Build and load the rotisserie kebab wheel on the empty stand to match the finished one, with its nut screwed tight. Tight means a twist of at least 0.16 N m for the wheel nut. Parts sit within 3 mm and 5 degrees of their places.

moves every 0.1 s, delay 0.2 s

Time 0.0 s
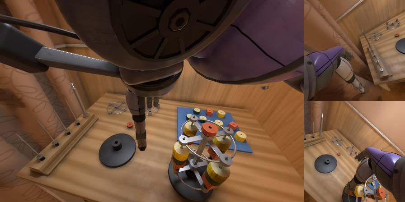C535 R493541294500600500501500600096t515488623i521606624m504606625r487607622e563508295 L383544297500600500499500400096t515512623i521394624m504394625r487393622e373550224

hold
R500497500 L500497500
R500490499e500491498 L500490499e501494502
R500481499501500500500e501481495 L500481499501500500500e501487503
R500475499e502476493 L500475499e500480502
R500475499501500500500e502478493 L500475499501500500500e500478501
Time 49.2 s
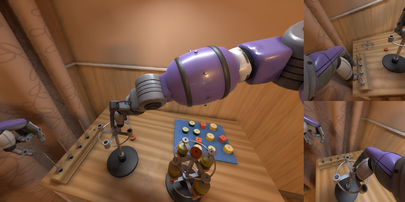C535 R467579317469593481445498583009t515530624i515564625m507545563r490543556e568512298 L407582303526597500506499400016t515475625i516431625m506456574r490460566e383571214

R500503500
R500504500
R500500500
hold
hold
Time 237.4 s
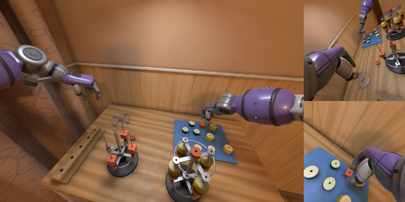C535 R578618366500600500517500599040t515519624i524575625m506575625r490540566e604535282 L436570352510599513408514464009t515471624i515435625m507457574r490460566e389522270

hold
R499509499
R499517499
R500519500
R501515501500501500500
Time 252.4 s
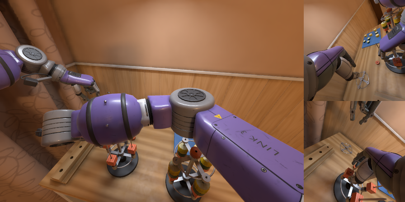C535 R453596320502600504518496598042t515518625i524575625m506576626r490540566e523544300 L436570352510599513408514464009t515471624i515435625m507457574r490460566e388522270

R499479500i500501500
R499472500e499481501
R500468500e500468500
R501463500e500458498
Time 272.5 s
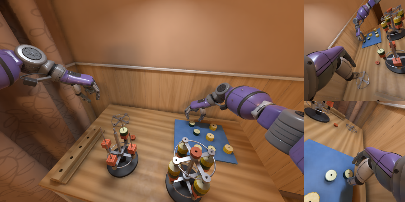C535 R564617370501600500410501543049t515515624i524579625m507579626r490540566e587555292 L435569352510599513408514464009t515471624i515435625m507457574r490460566e388522269

hold
R500506501
R500512501
R499517500
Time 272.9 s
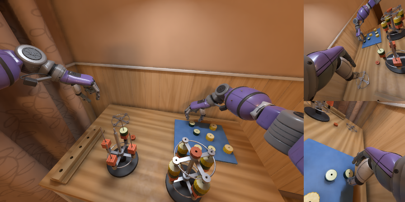C535 R564618371501600500410501543049t515515624i524579625m507579626r490540566e586555292 L436569352510599513408514464009t515471624i515435625m507457574r490460566e388522269

R500519500
R500517500
R500512500
R499507500
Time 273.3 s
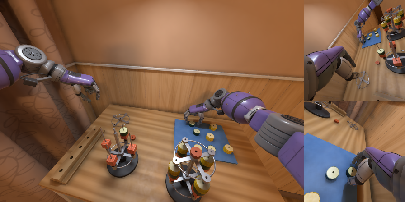C535 R564626370501600499410501543049t515515624i524579625m507579626r490540566e582559293 L436569352510599513408514464009t515471624i515435625m507457574r490460566e388522269

hold
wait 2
Rt500506500i500494500m500494500
Rt500511500i500489500m500489500
Rt500504500i499498500m500498499
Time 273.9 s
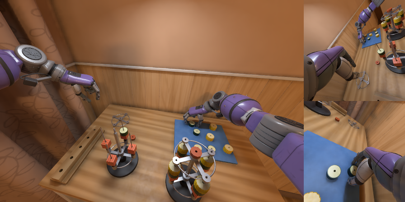C535 R563627371501600500410501543048t515515624i524579625m507579626r490540566e581560293 L436569352510599513408514464009t515471624i515435625m507457574r490460566e388522269

Ri499499500m500498500
Rt500503500i500496500m500496500
Rt500503500i500495500m500495500
Rt500504500i500496500
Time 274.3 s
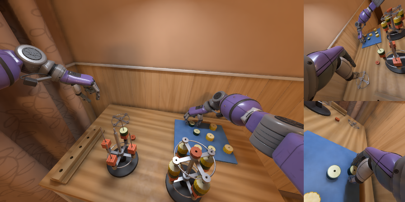C535 R563627371501600500410501543036t515521624i523573625m507573625r490540566e581560293 L436569352510599513408514464009t515471624i515435625m507457574r490460566e388522269

Ri500500499
Rt500507498i500498499m500496498r500500498
Rt501510498i499497499m499495498r500500497
Rr500500497
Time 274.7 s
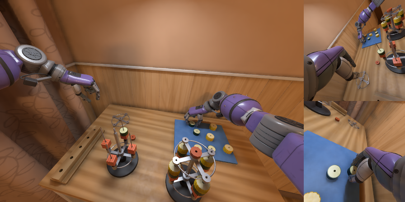C535 R563627371501600500410501543031t515523624i524569625m507570625r490540566e581560293 L436569352510599513408514464009t515471624i515435625m507457574r490460566e388522269

Ri500496500m500494499r500500497
Rr500500497
Rt500508498
Ri499496499r500501497
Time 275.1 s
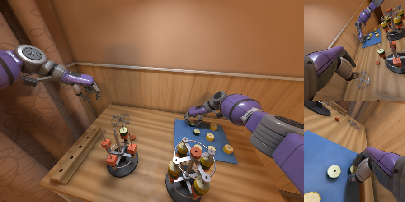C535 R563627371501600500410501543029t516524624i524568625m506569625r490541562e581560293 L436569352510599513408514464009t515471624i515435625m507457574r490460566e388522269

R500497500
R500493501
R500487501r500501498
R500482500
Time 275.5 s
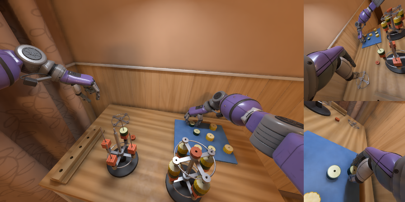C535 R563626371501600500410501543029t515524624i523568625m507569626r490541558e582559293 L436569352510599513408514464009t515471624i515435625m507457574r490460566e388522269

R500476500
R500471499
R495466498e517482495
R488463493e520480492
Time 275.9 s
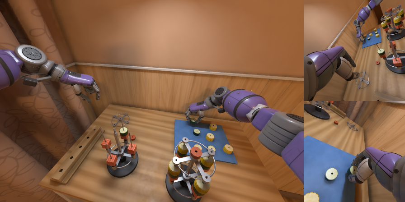C535 R563618371501600500410501543029t515524624i523568625m507569626r490542557e587555292 L436569352510599513408514464009t515471624i515435625m507457574r490460566e388522269

R480466487
R473471483
R470477481500499501500
R471478482
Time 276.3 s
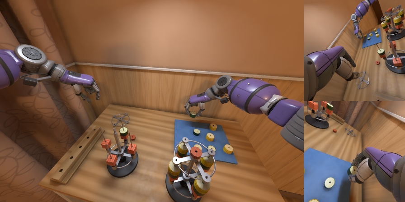C535 R557602367501600500410501543029t515524624i523568625m507569626r490542557e596548287 L436569352510599513408514464009t515471624i515435625m507457574r490460566e388522269

R471477482
R470478480e505487497
R469478479e504486498
R470478479499499500500
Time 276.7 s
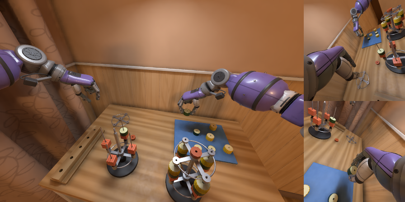C535 R543592359500600500409500542029t515524624i523568625m507569626r490542557e599543285 L436569352510599513408514464009t515471624i515435625m507457574r490460566e388522269

R469479479
R468477480500499501500
R468479480
R468480480
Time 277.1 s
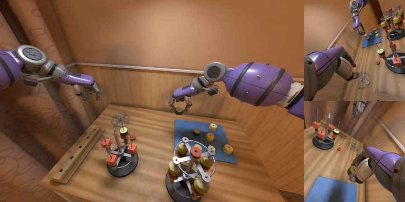C535 R530583349501600500409501541029t515524624i523568625m507569626r490542557e599538286 L436569352510599513408514464009t515471624i515435625m507457574r490460566e388522270

R468482480t499509498i500497499r500501499e492487507
R467484479499499500500e490486507
R467488478
R466491476500499500500
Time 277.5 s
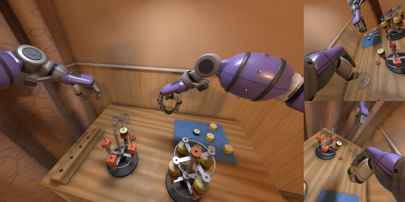C535 R515574340500600500409500541029t515524624i524568625m507569626r490543556e596533288 L435570352510599513408514464009t515471624i515435625m507457574r490460566e388522270

R466496475
R465496475
R466497477500499501500
R465497476e479491511
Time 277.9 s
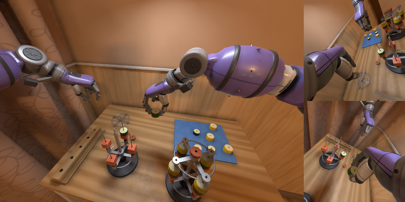C535 R500571330501600500408501540029t514524624i524567625m507569626r490543556e589530293 L436570352510599513408514464009t515471624i515435625m507457574r490460566e388522270

R465497476
R465499475
R466499476500499500500
R467500478
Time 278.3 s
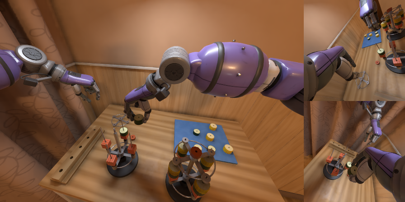C535 R485570319500600500408500539029t514524624i524567625m507569626r490543556e579526297 L435569352510599513408514464009t515471624i515435625m507457574r490460566e388522269

R470502480
R475506482
R480508484t501509499m499494498e480498504
R483508486
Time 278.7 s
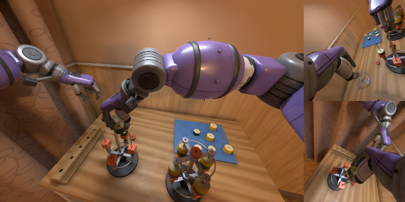C535 R471570310500600500408501538029t514524624i524567625m507569626r490543556e567525301 L435569352510599513408514464009t515471624i515435625m507457574r490460566e388522269

R487506490
R490505493
R494502496
R498501498
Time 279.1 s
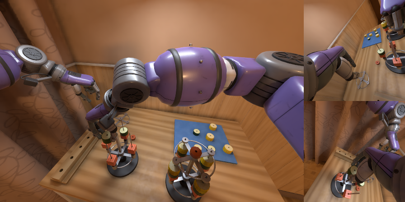C535 R464574305500600500408500538029t515524624i524567625m506569625r490543556e561525303 L435570352510599513408514464009t515471624i515435625m507457574r490460566e388522270

hold
hold
hold
hold
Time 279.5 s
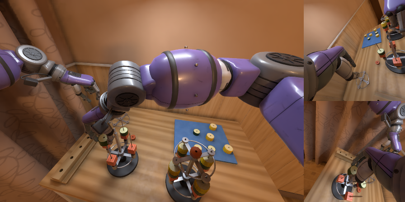C535 R463574304500600500408500538029t515524624i524567625m506569625r490543556e561525303 L436570352510599513408514464009t515471624i515435625m507457574r490460566e388522270

R499500499
hold
R500501499
R500502499
R500503499
R500504499
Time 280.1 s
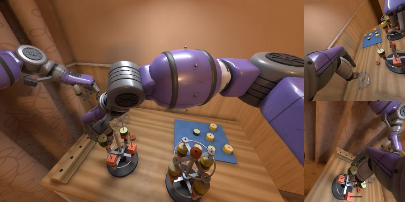C535 R463574303500600500408500538029t515524624i524567625m506569625r490543556e561526303 L435569352510599513408514464009t515471624i515435625m507457574r490460566e388522270

R500504500
R500505500
R499505500
R500505500
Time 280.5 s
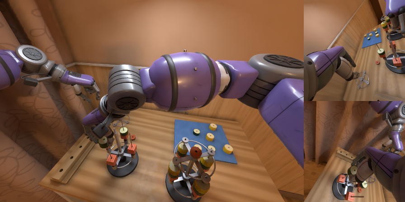C535 R463576303500600500408500538029t515524624i524567625m506569625r490543556e560527303 L436570352510599513408514464009t515471624i515435625m507457574r490460566e388522270

R500505500
R501506500
R500506500
R500505501
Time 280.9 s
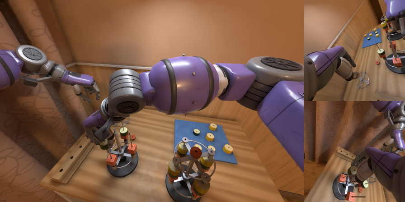C535 R463579303500600500408500538029t515524624i524567625m506569625r490543556e560528303 L436569352510599513408514464009t515471624i515435625m507457574r490460566e388522270

R500505501
R500505500
R500505500
R500506500
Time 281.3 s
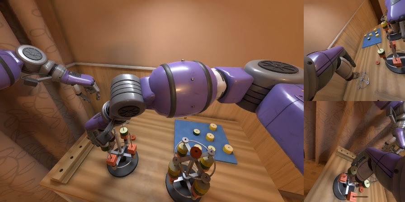C535 R463581303500600500408500538029t515524624i524567625m506569625r490543556e560530303 L436570352510599513408514464009t515471624i515435625m507457574r490460566e388522270

R500506500
R500505499
R500505499
R500505500
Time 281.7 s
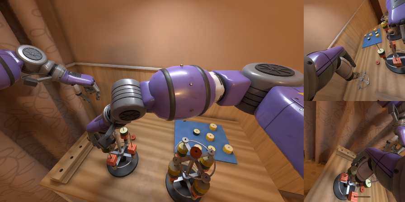C535 R463583303500600500408500538029t515524624i524567625m506569625r490543556e560531303 L436570352510599513408514464009t515471624i515435625m507457574r490460566e388522270

R500505500
R500505500
R500505500
R500505500
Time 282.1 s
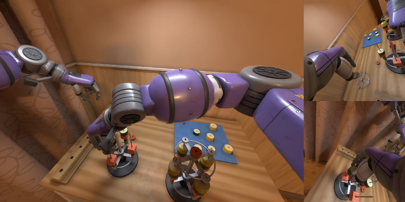C535 R463586303500600500408500538029t515524624i524567625m506569625r490543556e560533303 L436570352510599513408514464009t515471624i515435625m507457574r490460566e388522270

R500506500
R500506500
R500505500e499499500
R500505500
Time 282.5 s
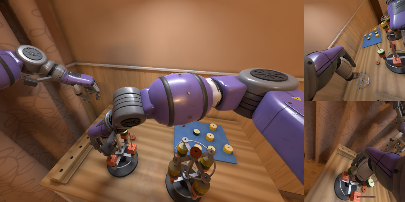C535 R463588303500600500408500538029t515524624i524567625m506569625r490543556e560535303 L436570352510599513408514464009t515471624i515435625m507457574r490460566e388522270

R500505500
R500506500
R500505500
R500505500
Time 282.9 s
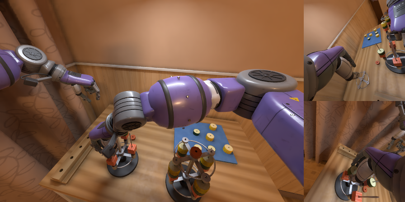C535 R463590303500600500408500538029t515524624i524567625m506569625r490543556e560535304 L436570352510599513408514464009t515471624i515435625m507457574r490460566e388522270

R500505500
R500505500
R500505500
R500506500
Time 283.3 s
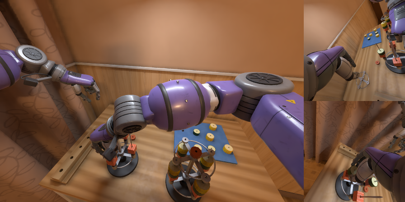C535 R463593303500600500408500538029t515524624i524567625m506569625r490543556e560536304 L436570352510599513408514464009t515471624i515435625m507457574r490460566e388522270

R500506500
R500505500
R500505500
R500504500
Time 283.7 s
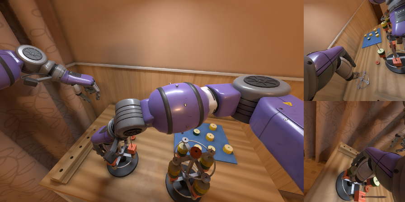C535 R463595303500600500408500538029t515524624i524567625m506569625r490543556e560538304 L436570352510599513408514464009t515471624i515435625m507457574r490460566e388522270

hold
hold
Rt500507498i499498500m501496498
Rt500502500i500499500m500499500
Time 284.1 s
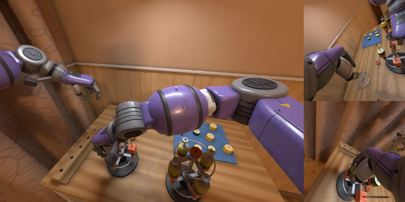C535 R463596303500600500408500538029t515524624i524567625m506569625r490543556e560539304 L436569352510599513408514464009t515471624i515435625m507457574r490460566e388522270

Rt500499500i500501500m500501500
Rt500499500i500501500m499501500
Rt500498500i500502500m500502500
Rt500498500i500503500m500502500
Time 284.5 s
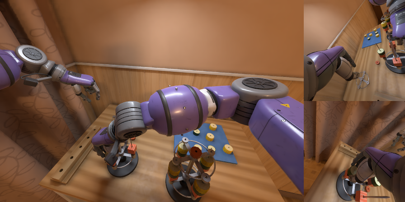C535 R463596303500600500408500538032t515522625i524569625m506570626r490543556e560539304 L436570352510599513408514464009t515471624i515435625m507457574r490460566e388522270

Rt500495500i500506500m500506500r500499502
Rt500493500i500508500m500507500r500499505
Rr500499505
Rr500499505
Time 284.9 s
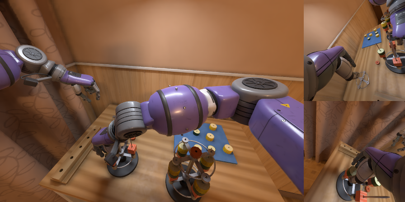C535 R463596303500600500408500538042t515518625i524575625m506576626r490542558e560539304 L436570352510599513408514464009t515471624i515435625m507457574r490460566e388522270

Rr500499505
Ri500501500r500499504
Rm501500500r500499503
hold
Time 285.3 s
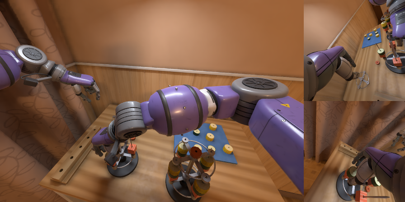C535 R463596303500600500408500538048t515515625i524578625m506578626r490541565e560539304 L436570352510599513408514464009t515471624i515435625m507457574r490460566e388522270

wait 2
R500496501m500501500
R500491501
R500484500
R500478499
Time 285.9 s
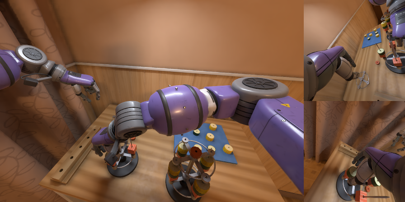C535 R463595303500600500408500538049t515514625i524579625m507579626r490540566e560538304 L436570352510599513408514464009t515471624i515435625m507457574r490460566e388522270

R500472500
R499468500e500477499
R499462500
R502460501
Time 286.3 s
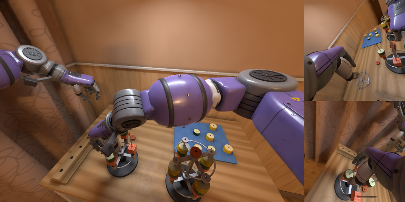C535 R463585303500600500408500538049t515514625i524579625m507579626r490540566e560530303 L436570352510599513408514464009t515471624i515435625m507457574r490460566e388522270

R513471509500502500500
R525485518500505500500
R533493524500507500500
R535497526500507500500
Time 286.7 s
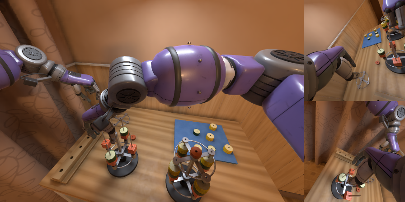C535 R467571306500600500409500540049t515514625i524579625m507579626r490540566e566524301 L435569352510599513408514464009t515471624i515435625m507457574r490460566e389522270

R536501525500507499500e531502490
R537503526500507499500e530502489
R537502526500507500500e529503488
R536502526500507500500
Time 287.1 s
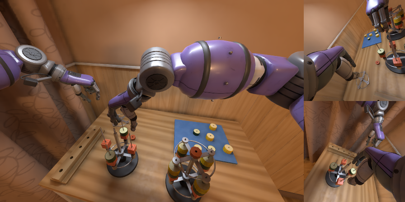C535 R482570317500600500413500550049t515514625i524579625m507579626r490540566e580525297 L435569352510599513408514464009t515471624i515435625m507457574r490460566e388522269

R536501526500507500500
R535501526500507499500
R536502526500508499500
R537504525500508500500
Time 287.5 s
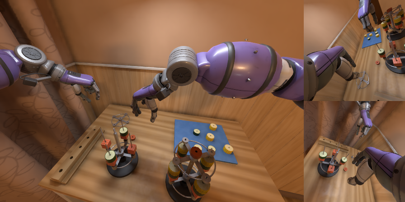C535 R498570328500600500419500559049t515514625i524579625m507579626r490540566e591527291 L435569352510599513408514464009t515471624i515435625m507457574r490460566e388522269

R538508522500508500500e519504486
R540511520500508500500
R538514516500508500500
R537519514500509499500
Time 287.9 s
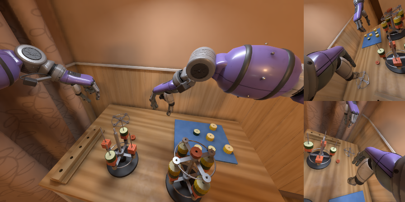C535 R515573338500600500427500568049t515514625i524579625m507579626r490540566e599529285 L436569352510599513408514464009t515471624i515435625m507457574r490460566e388522269

R537521512500509499500
R537522510500509500500
R539522510501509500500
R538520511501509500500e513505485
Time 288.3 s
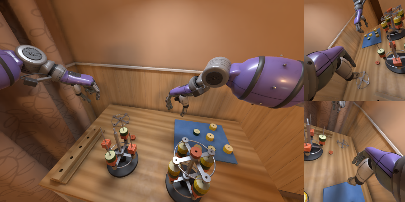C535 R531581344500600499437501577049t515514625i524579625m507579626r490540566e606535279 L435569352510599513408514464009t515471624i515435625m507457574r490460566e388522269

R537519511500509500500
R537520511500509500500
R537522511500509499500
R536523512500508499500
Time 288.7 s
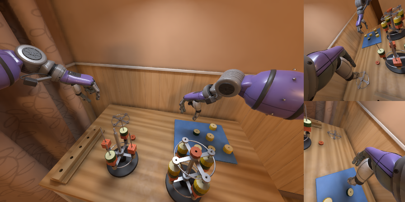C535 R548590349500600500448500585049t515514625i524579625m507579626r490540566e611538273 L435569352510599513408514464009t515471624i515435625m507457574r490460566e388522270

R531527511500507500500
R523530508500506500500
R513530504
R506529502501501500500e498508502
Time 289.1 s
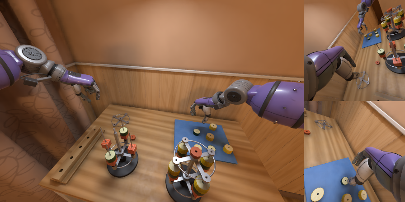C535 R563601354500600499458501591049t515514625i524579625m507579626r490540566e613542270 L436569352510599513408514464009t515471624i515435625m507457574r490460566e388522270

R502525501
R499521500
R499516500
R500511499
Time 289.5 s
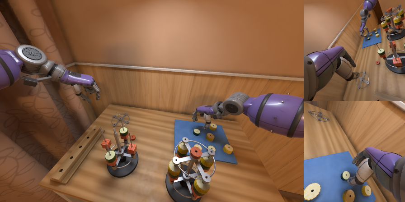C535 R565613355500600500460500592049t515514625i524579625m507579626r490540566e612546271 L436569352510599513408514464009t515471624i515435625m507457574r490460566e388522269

R500505499
hold
R500500500
hold
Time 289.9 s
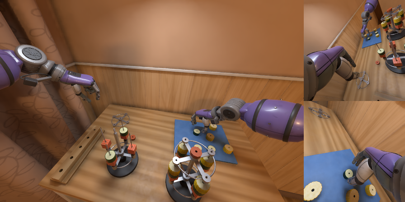C535 R565617354500600500460500592049t515514625i524579625m507579626r490540566e612547271 L435569352510599513408514464009t515471624i515435625m507457574r490460566e388522269

R500501500
R500506500
R501512501
R501516501
R501518501
R500516500
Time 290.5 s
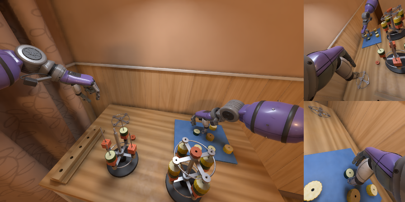C535 R565621355500600500460500592049t515514625i524579625m507579626r490540566e611549272 L435569352510599513408514464009t515471624i515435625m507457574r490460566e388522270

R500512500
hold
R501502500
R501500500
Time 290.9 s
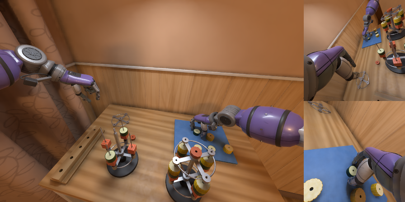C535 R565627355500600500460500592049t515514625i524579625m507579626r490540566e610551273 L435569352510599513408514464009t515471624i515435625m507457574r490460566e388522269

hold
Rt500503500i500497500m500497500
Rt500509500i500492500m500491500
Rt500502499i500499500m500499499
